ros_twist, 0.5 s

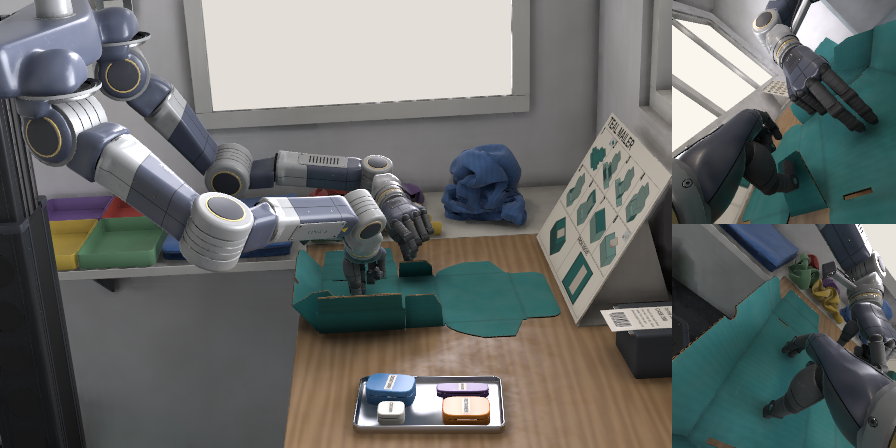R 511 -16 17, 1 2 -100, -1 100 2, 87, tips 15 -4 125, 24 98 125, 6 99 126, -10 40 66, -21 39 60. L 620 53 56, 32 -49 -81, -9 83 -54, 21, tips 18 -22 107, 17 -72 108, 6 -44 74, -10 -40 66, -22 -39 60. Base. Camera 538 -1770 810, -3 94 -34, 100 1 -6

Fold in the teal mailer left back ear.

right_twist: {linear: {x: 0.000, y: 0.000, z: 0.000}, angular: {x: 0.00, y: 0.00, z: 0.00}}
right_gripper: {position: 0.073}
right_thumb: {thumb_x: 0.001, thumb_y: -0.003, thumb_z: -0.001}
right_index: {index_x: 0.000, index_y: 0.000, index_z: 0.000}
right_middle: {middle_x: 0.000, middle_y: 0.000, middle_z: 0.000}
right_ring: {ring_x: 0.000, ring_y: 0.000, ring_z: 0.000}
right_little: {little_x: 0.000, little_y: 0.000, little_z: 0.000}
left_twist: {linear: {x: 0.003, y: -0.017, z: -0.016}, angular: {x: 0.00, y: -0.03, z: 0.01}}
left_gripper: {position: 0.023}
left_thumb: {thumb_x: -0.002, thumb_y: 0.003, thumb_z: 0.000}
left_index: {index_x: 0.000, index_y: 0.000, index_z: 0.000}
left_middle: {middle_x: 0.000, middle_y: 0.000, middle_z: 0.000}
left_ring: {ring_x: 0.000, ring_y: 0.000, ring_z: 0.000}
left_little: {little_x: 0.000, little_y: 0.000, little_z: 0.000}
cmd_vel: {linear: {x: 0.000, y: 0.000}, angular: {z: 0.000}}
